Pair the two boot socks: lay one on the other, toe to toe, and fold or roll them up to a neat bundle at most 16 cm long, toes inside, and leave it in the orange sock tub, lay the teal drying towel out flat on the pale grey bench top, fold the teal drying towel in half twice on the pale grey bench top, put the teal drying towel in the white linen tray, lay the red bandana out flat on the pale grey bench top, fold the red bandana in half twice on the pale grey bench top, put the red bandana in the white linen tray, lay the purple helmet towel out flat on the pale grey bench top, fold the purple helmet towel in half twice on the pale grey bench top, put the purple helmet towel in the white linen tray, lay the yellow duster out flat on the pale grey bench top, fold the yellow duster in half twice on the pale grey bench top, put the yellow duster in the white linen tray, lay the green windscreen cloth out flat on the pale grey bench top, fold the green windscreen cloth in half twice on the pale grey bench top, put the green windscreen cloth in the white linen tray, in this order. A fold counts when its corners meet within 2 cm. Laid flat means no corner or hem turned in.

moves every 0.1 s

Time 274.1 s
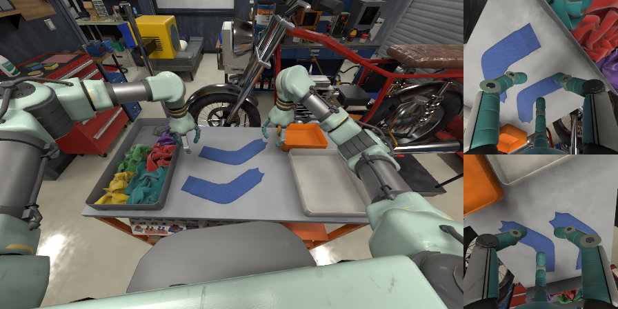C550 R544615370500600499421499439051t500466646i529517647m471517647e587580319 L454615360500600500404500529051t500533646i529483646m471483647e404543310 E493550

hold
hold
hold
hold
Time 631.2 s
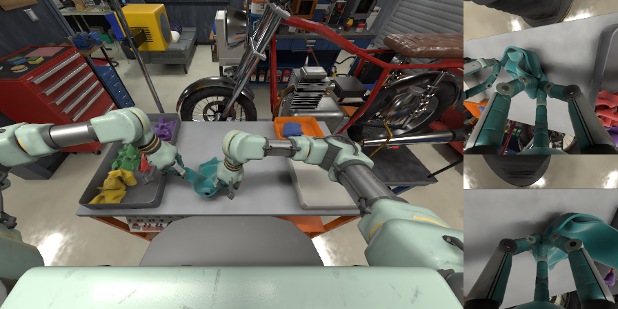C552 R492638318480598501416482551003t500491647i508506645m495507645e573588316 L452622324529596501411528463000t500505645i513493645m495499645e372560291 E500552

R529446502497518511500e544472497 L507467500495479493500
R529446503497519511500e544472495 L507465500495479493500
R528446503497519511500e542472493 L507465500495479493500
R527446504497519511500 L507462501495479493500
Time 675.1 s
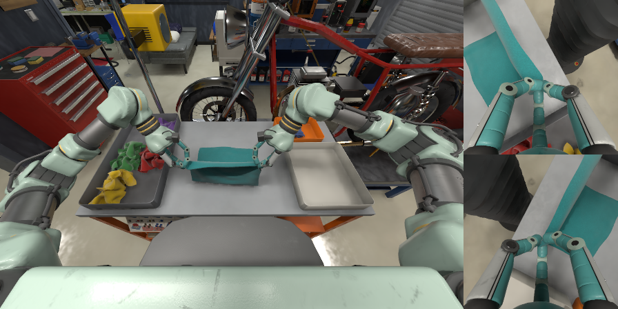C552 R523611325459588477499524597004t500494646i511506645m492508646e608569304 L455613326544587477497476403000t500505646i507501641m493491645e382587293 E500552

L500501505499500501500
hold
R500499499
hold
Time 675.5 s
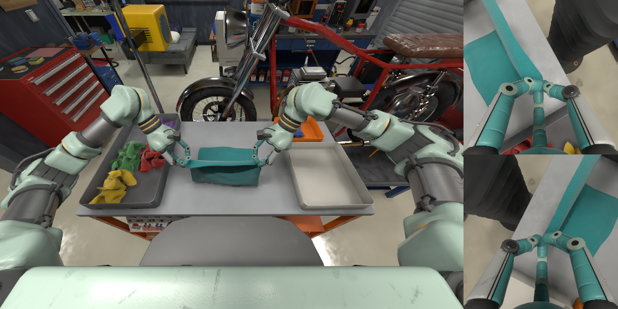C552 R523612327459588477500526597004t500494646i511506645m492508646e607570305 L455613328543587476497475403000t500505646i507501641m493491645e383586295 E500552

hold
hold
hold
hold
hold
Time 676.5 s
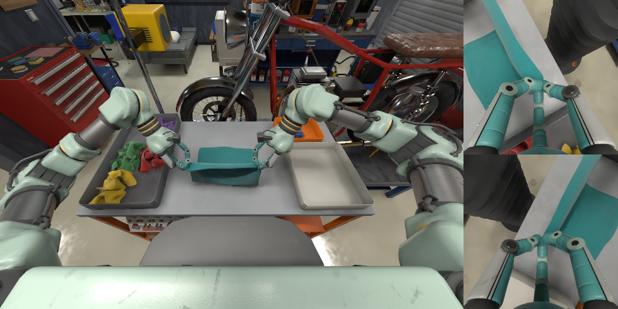C552 R523612324459588476500527596004t500494646i511506645m492508646e608569304 L455613325543587475497474404000t500505646i507501641m493491645e382586293 E500552

R503496455495500500500 L503496457495500500500e490503487
R502496454494500500500 L503497455495500500500e489501487
R502498455494500499500 L502498455494500500500e489501487
R501500456493499499500 L501499454493500500500e489501486
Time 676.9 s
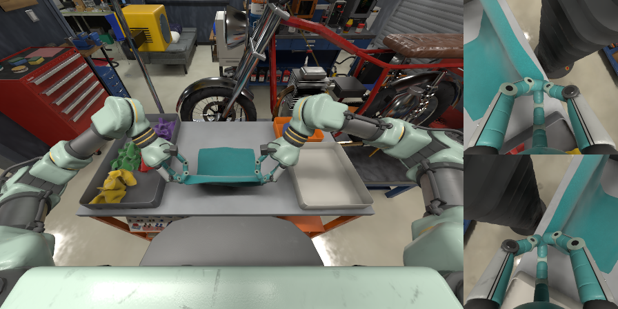C552 R524611309460587471500532595004t500494646i511506645m492508646e612569301 L456612310543585470497468405000t500505646i507501641m493491645e378587289 E500552

R500500457493499499500 L501500453493501501500e490501486
R500500458493499499500 L500500453493501501500e491500487
R500500461492499498500 L501499455492501502500e493499490
R501500468492499497500 L500499462491501503500
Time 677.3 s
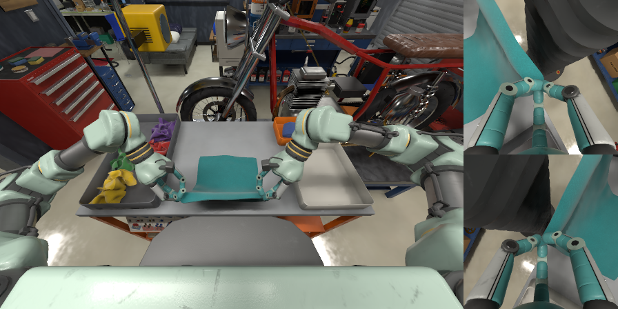C552 R524611295461585464500539592004t500494646i511506645m492508646e614570299 L456613295541583463497461408000t500505646i507501641m493491644e374587284 E500552

R501499491494499497500 L501498486494501503500
R501497515497499498500 L500497513
R500497533500499498500 L501497534500501502500
R500497539 L501497543501501501500e516495523
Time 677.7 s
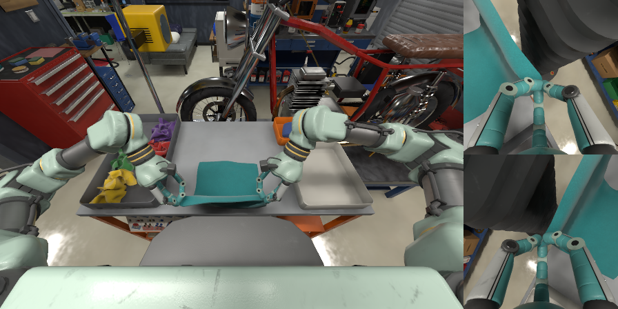C552 R524611297464584459500544590004t500494646i511506645m492508646e612569301 L456612295539582459497456410000t500505646i507501641m493491644e375585287 E500552

R500497540502499498500 L501497545502501502500e517495524
R500498540 L500496544e518495523
R499499540502499498500 L500498543502501502500e519494524
R499502541502499497500 L500501543502502503500e520494524
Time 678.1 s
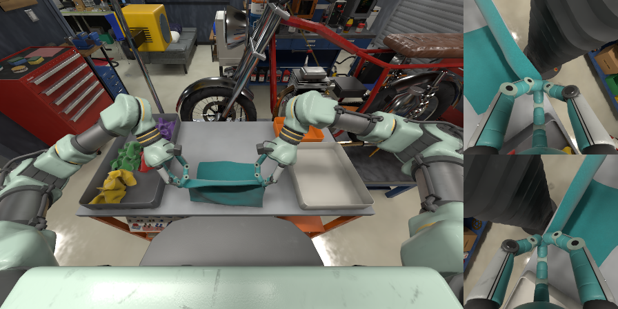C552 R524611308466585460500543590004t500494646i511506645m492508646e608567305 L456612307537583459497457410000t500505646i507501641m493491644e381584294 E500552

R498508542502498497500 L499506544502502503500e522496523
R499513542501498496500 L498511543502502504500e523499521
R500518542 L498516542
R501520539501499497500 L499518538501501504500
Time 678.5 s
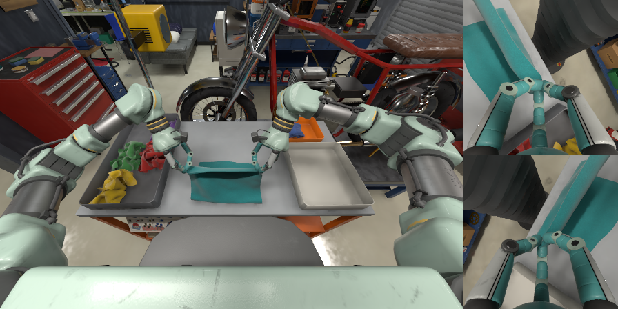C552 R524615324470586460500542591004t500494646i511506645m492508646e601567310 L456615324533585460496458409000t500505646i507501641m493491644e387583301 E500552

R501518532502499497500 L499517531501501503500
R500513523 L500513523
R500507513 L500508513
R500503506501500499500 L500503505501500501500
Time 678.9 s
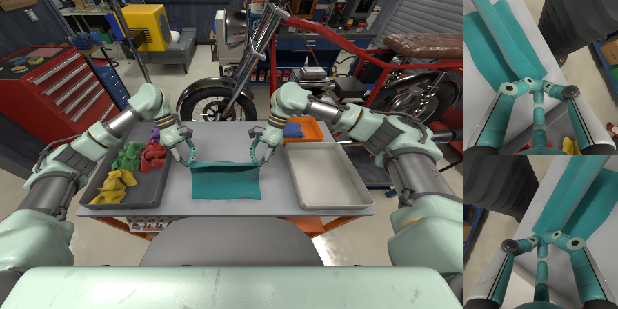C552 R524620333472588461500541591004t500494646i511506645m492508646e595569312 L456621333531586460496459409000t500505646i507501641m493491644e393584304 E500552

hold
hold
hold
hold
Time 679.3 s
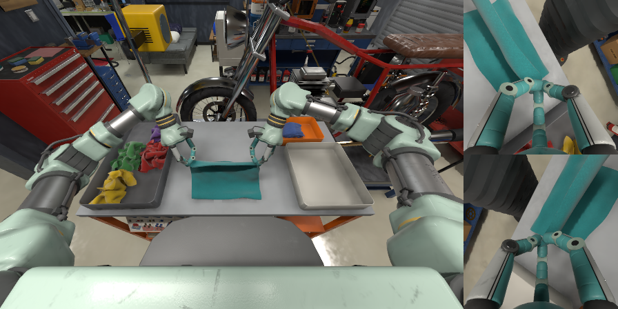C552 R524621334473588461500541591004t500494646i511506645m492508646e595569313 L456621333530587460497459409000t500505646i507501641m493491644e393584304 E500552

hold
hold
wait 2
R502502501499500500500e496506501 L501502504
R504506505 L503507510499500500500
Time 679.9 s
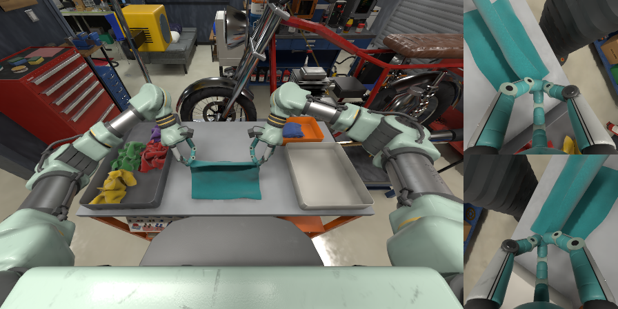C552 R524621334473588461500541591004t500494646i511506645m492508646e595569313 L456621334530587460497459409000t500505646i507501641m493491644e393584305 E500552

R506512511498500500500 L505514519498500500500
R508517516497500500500 L506519524497500500500
R508521518496500500500 L506522526497500500500e532510515
R507525518496500500500 L505524526497500500500e534511514
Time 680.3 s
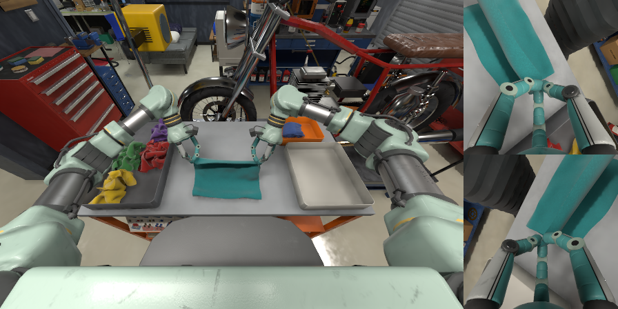C552 R526625338473587458500544590004t500494646i511506645m492508646e592572314 L457626341530585457497456410000t500505646i507501641m493491644e400586308 E500552

R504527518497500500500 L504526524497500500500
R503528518497500499500 L503528523497500500500
R501529519 L502530521497500500500
R501529519498500499500 L501531520
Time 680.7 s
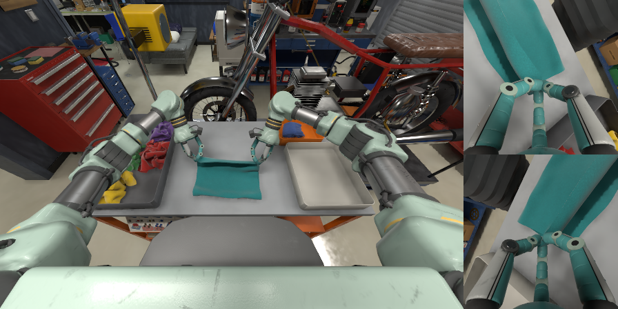C552 R527636345473585454500547588004t500494646i511506645m492508646e585577315 L459637350531583453496452412000t500505646i507501641m493491644e411589312 E500552

R501530518498500500500 L500532517498500501500
R501531517498500500500 L500532515
R501533515 L500533513499500501500
R500533512 L500533511
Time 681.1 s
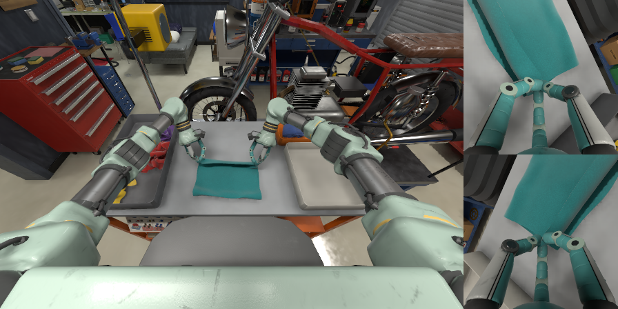C552 R527647351473583452499550587004t500494646i511506645m492508646e575582317 L459648355530582452497450413000t500505646i507501641m493491644e423591315 E500552

R500528508 L501528508500500500500
R500521504 L500521504
R500512501 L500511500
hold
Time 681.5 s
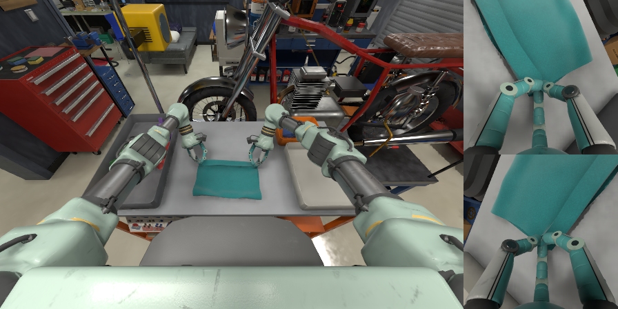C552 R527654353473583452499550587004t500494646i511506645m492508646e567585317 L459656358531582451496450414000t500505646i507501641m493491644e435588318 E500552

R500500498500500500500
hold
hold
hold
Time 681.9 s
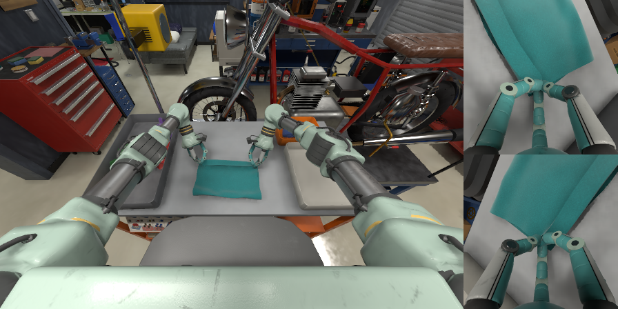C552 R527654354473583452499550587004t500494646i511506645m492508646e566585318 L459656358530582452497450413000t500505646i507501641m493491644e435588318 E500552

hold
hold
R501490496 L500489493
R501480494 L500480492
R501468490 L499467489499500500500
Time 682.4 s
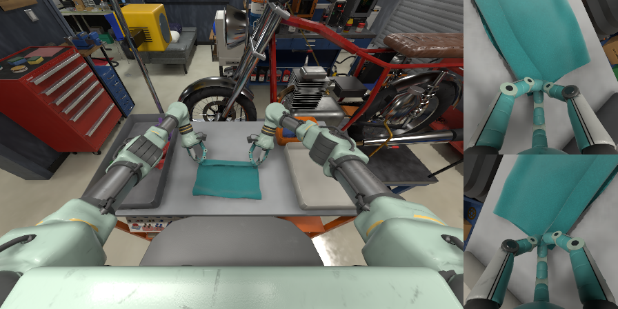C552 R527651353473583452500550587004t500494646i511506645m492508646e568585317 L459653357530582452497450413000t500505646i507501641m493491644e432590317 E500552

R501459485499500500500 L498458486
R502455481 L498454483
R502454478 L499453480
R502455476 L499454478499500500500
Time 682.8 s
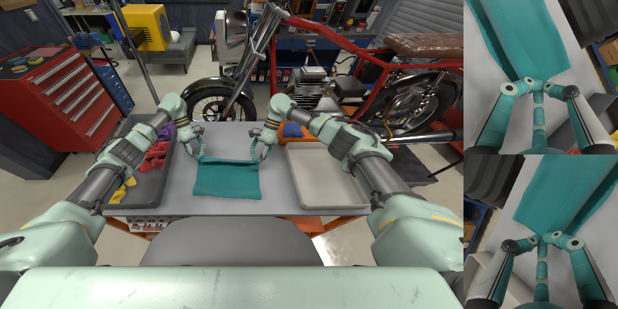C552 R527638348473583452500550587004t500494646i511506645m492508646e579579317 L459639353530582451497450414000t500505646i507501641m493491644e419589314 E500552

R502457473498500500500 L499456475498500500500i483505489e464475498
R502460470497500500500 L499458472497500499500
R502462468495501500500 L499462468495499499500
R502465465495501501500 L500464464494499498500
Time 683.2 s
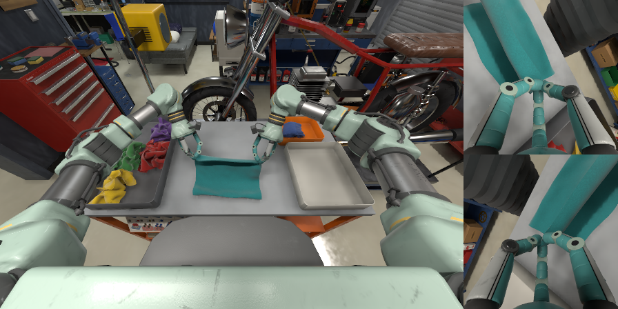C552 R527625339472582450500552585004t500494646i511506645m492508646e589572315 L459626344530581449497447415000t500505646i507501641m493491644e407582313 E500552

R501467462494501501500 L500466462494499499500
R501471459494501501500 L500470459495499498500
R500475457494501501500 L500474457495499498500
R501482455494501502500 L500481456494499498500e477499486
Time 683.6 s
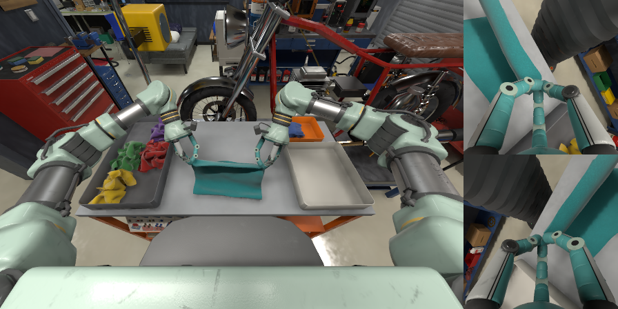C552 R527616326471579446500557582004t500494646i511506645m492508646e597567312 L459617331532577445497443418000t500505646i507501641m493491644e397578309 E500552

R501490453494501502500 L500488455494499499500e481504485
R500501453495500501500e517512486 L501499455494499499500e484512483
R500510455495500500500 L501510456
R500520460495500500500 L501521459496500499500
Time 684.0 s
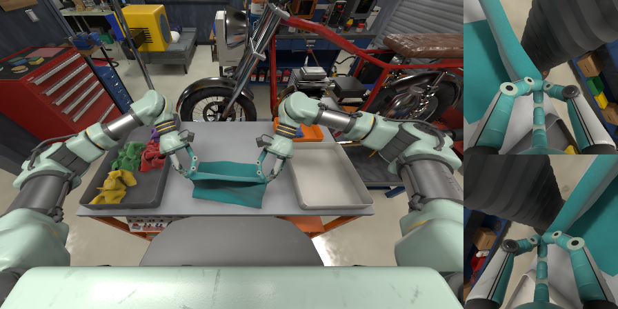C552 R527617312470575442500561579004t500494646i511506645m492508646e603570308 L459618317533574441497439421000t500505646i507501641m494491644e390581303 E500552

R500527467 L500529465496500500500
R500531482 L500532481
R499530499 L500530499499500500500
R499520519500500500500 L500519520e515511507
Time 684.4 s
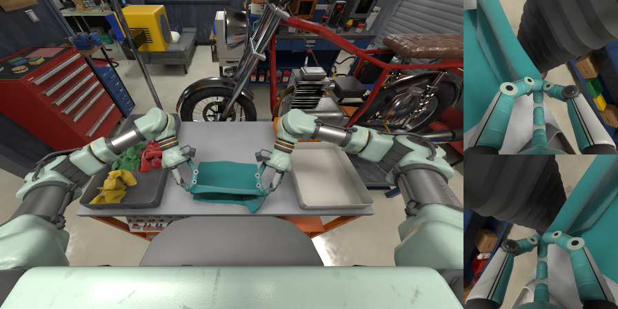C552 R527626307470574440500563577004t500494646i511506645m492508646e605577305 L459628312533572439497436423000t500505646i507501641m494491644e388588299 E500552

R499509534501500500500 L500508534502500500500
R499499543502500500500 L499498543
R500495545 L499495544502500500500
R500494538502500500500 L498494538502500500500
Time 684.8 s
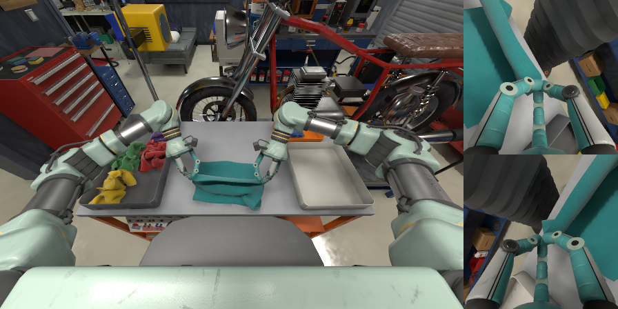C552 R527627320469574441500562578004t500494646i511506645m492508646e599576308 L459628325533573440497437422000t500505646i507501641m494491644e394587304 E500552

R501495530 L499495529
R501497517 L499496517
hold
hold
